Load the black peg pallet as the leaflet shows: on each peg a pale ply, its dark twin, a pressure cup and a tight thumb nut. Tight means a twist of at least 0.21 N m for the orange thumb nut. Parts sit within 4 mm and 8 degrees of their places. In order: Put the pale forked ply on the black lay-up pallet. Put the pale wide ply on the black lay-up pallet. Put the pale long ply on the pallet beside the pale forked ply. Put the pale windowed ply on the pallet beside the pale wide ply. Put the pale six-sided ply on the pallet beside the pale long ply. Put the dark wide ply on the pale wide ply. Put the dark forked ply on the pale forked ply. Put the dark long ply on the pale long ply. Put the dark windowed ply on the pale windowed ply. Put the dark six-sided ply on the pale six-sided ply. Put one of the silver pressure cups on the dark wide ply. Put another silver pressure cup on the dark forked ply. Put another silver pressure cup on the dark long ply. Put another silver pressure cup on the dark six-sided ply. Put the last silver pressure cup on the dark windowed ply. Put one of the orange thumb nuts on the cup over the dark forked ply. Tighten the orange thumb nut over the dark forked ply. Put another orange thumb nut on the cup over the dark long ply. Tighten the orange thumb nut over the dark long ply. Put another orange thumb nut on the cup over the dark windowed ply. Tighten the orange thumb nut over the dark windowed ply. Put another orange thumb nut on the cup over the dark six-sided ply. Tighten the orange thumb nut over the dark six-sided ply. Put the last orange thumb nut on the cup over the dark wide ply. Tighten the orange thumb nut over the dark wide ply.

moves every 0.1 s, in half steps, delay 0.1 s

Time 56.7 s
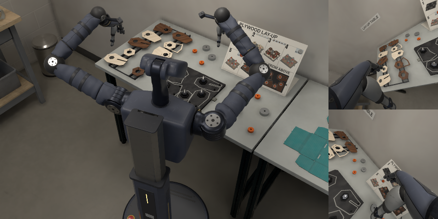C546 R565759616500600500540500592096t515488623i521606624m504606625r487607622l472604602e595750535 L429758627500600500460500408096t515512623i521394624m504394625r487393622l472396602e366740553

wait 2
Li501500500r500511501l500502501
Li502500500m501500500r500542494l502524507
Li502500500m502500500r502563467l506554496
Lr503549448l507560468
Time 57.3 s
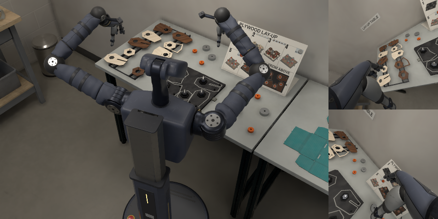C546 R565759616500600500540500592096t515488623i521606624m504606625r487607622l472604602e595750535 L429758627500600500460500408096t515512623i523395624m505394625r487425619l473413608e366740553

Ll505536455
Ll501509466
Ll500499485
Lr500499495
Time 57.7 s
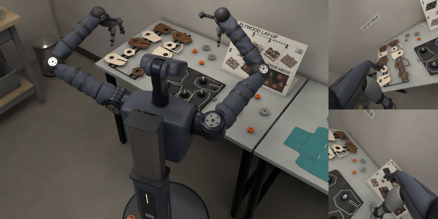C546 R565759616500600500540500592096t515488623i521606624m504606625r487607622l472604602e595750535 L429758627500600500460500408096t515512623i523394624m506394625r490461570l479461562e366740553

R507508486 Ll500500497
R520518463
R537530438
R550542416
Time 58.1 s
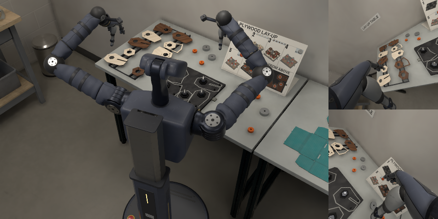C546 R568761611500600500539500592096t515488623i521606624m504606625r487607622l472604602e599752532 L428758627500600500460500408096t515512623i523394624m506394625r490460566l478461559e366740553

R556548404
R556550402
R556550402
R556552402
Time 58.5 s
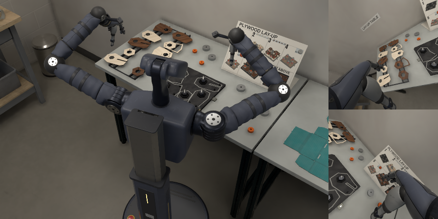C546 R582774587500600501540499592096t515488623i521606624m504606625r487607622l472604602e616763507 L429758627500600500460500408096t515512623i523394624m506394625r490460566l478461559e366740553

R558550399
R558550399
R558550399
R556552402
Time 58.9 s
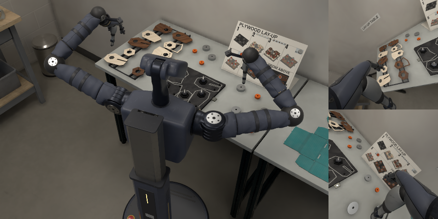C546 R595785565500600501540499592096t515488623i521606624m504606625r487607622l472604602e622770478 L429758627500600500460500408096t515512623i523394624m506394625r490460566l478461559e366740553

R556550402
R556550402
R554548406
R550544412
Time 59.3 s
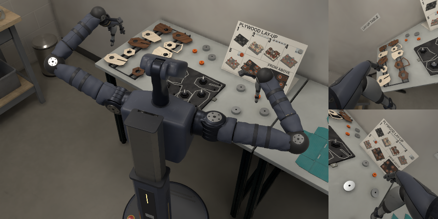C546 R608796543500600500539500592096t515488623i521606624m504606625r487607622l472604602e614770445 L429758627500600500460500408096t515512623i523394624m506394625r490460566l478461559e366740553

R541536428
R528526449e459494438
R517516471e479504471
Re494504492
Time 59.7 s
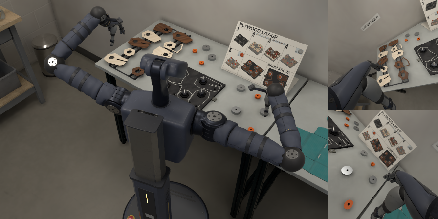C546 R614802531500600500539500592096t515488623i521606624m504606625r487607622l472604602e605769430 L429758627500600500460500408096t515512623i523394624m506394625r490460566l478461559e366740553

hold
L500500500
hold
hold
L498500500
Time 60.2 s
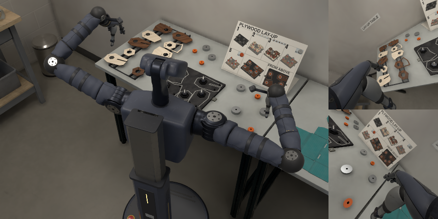C546 R614802531500600500540500592096t515488623i521606624m504606625r487607622l472604602e605769430 L429758627500600500460500408096t515512623i523394624m506394625r490460566l478461559e366740553

L492502502
L488504503500498498500e496506494
L484504503500496496500e494506490
L478506503e492510490
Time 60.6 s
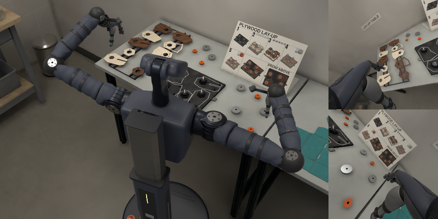C546 R614802532500600500540500592096t515488623i521606624m504606625r487607622l472604602e605769430 L426759627502600500462501408096t515512623i523394624m506394625r490460566l478461559e365741552

L474508505500496498500e492512490
L472510507500496496500e491512488
L470514507500496496500e489516488
L468516505500496496500e487518489
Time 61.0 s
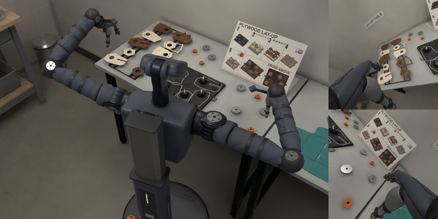C546 R615802532500600500540500592096t515488623i521606624m504606625r487607622l472604602e605769430 L420761629504600500464501407096t515512623i523394624m506394625r490460566l478461559e363745549

L468518507498496494500e487522489
L468522507498496492500e490522490
L468526509498496494500e487526489
L468528509500496494500e488530491
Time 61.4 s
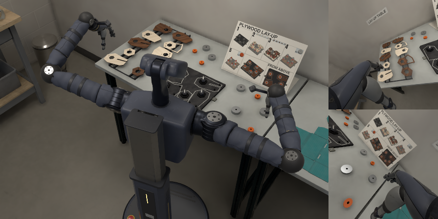C546 R614802532500600500540500592096t515488623i521606624m504606625r487607622l472604602e605769430 L413766630510600499467502405096t515512623i523394624m506394625r490460566l478461559e360750547

L470532509498498492500e490532494
L476534509498500492500e492532498
L480538511498500492500e492534498
L485540513498502494500e494534502
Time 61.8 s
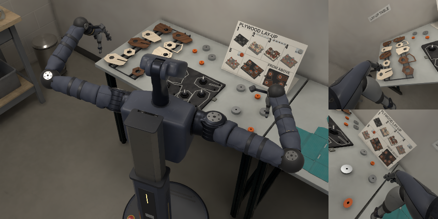C546 R614802531500600500540500592096t515488623i521606624m504606625r487607622l472604602e605769430 L408774633516599498468503405096t515512623i523394624m506394625r490460566l478461559e358757546

L491542514498502494500e496536508
L497542514498504494500e499534512
L503540516498506494500e498532510
L507540516498506494500e501530514
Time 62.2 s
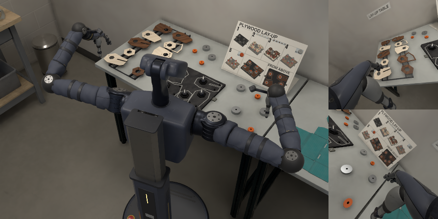C546 R614802532500600500540500592096t515488623i521606624m504606625r487607622l472604602e605769430 L407782635520598496466503406096t515512623i523394624m506394625r490460566l478461559e357763547

L513540517500508496500e501530516
L517536517500508498500e503526520
L521534517500510498500e505518522
L523532517500510500500e507514522
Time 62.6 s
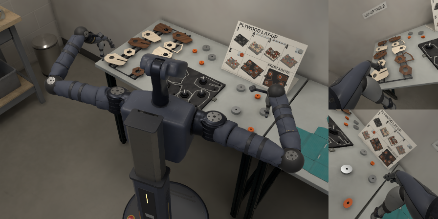C546 R614802532500600500540500592096t515488623i521606624m504606625r487607622l472604602e605769430 L410790639523597494460503408096t515512623i523394624m506394625r490460566l478461559e358769551

Re502504500 L523528517500510502500e509514524
Re502502500 L523526517502510502500e509512524
L523522517502510504500
L523518515502510506500
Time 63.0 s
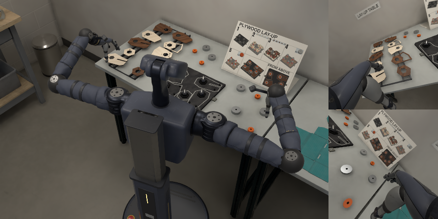C546 R614802532500600500540500592096t515488623i521606624m504606625r487607622l472604602e605770430 L416797644521598493452503412096t515512623i523394624m506394625r490460566l478461559e360773558

L521516515502510506500
L519514515504508506500e509494518
L515510513504508506500e507490514
L511508512504508508500e509496516
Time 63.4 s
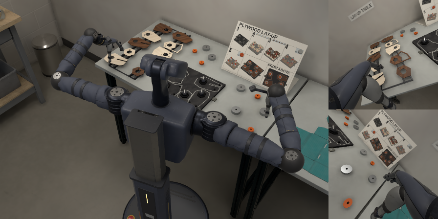C546 R615802532500600500540500592096t515488623i521606624m504606625r487607622l472604602e605769430 L420800647516598493447503415096t515512623i523394624m506394625r490460566l478461559e362772561

L507506512504506508500e509500516
L505504512504506508500e509500514
L502502510504504508500e507498512
L498502510504504508500
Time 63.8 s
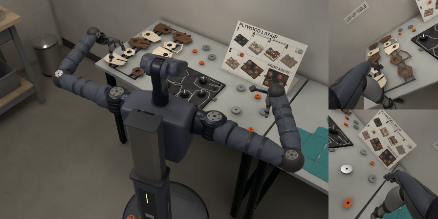C546 R614802532500600500540500592096t515488623i521606624m504606625r487607622l472604602e605768430 L421801649510599496442502418096t515512623i523394624m506394625r490460566l478461559e364772564

L496500508504504508500
L496498508504502508500
L496498506502502506500
L494498506502502506500
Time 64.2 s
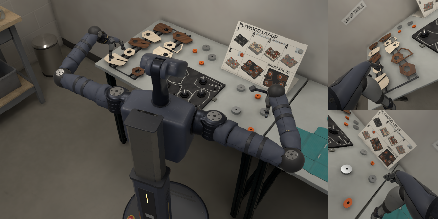C546 R614802532500600500540500592096t515488623i521606624m504606625r487607622l472604602e605768430 L420801651504600498440501420096t515512623i523394624m506394625r490460566l478461559e365771566

L494498504
L494498502502500504500
L496500502
L498500502
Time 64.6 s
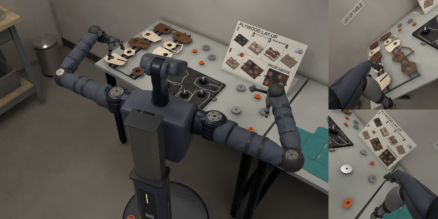C546 R614802531500600500540500592096t515488623i521606624m504606625r487607622l472604602e605768430 L418801652500600500440500420096t515512623i523394624m506394625r490460566l478461559e365771567

hold
hold
hold
L497510518t500495501i500505501m500505500
L494524542
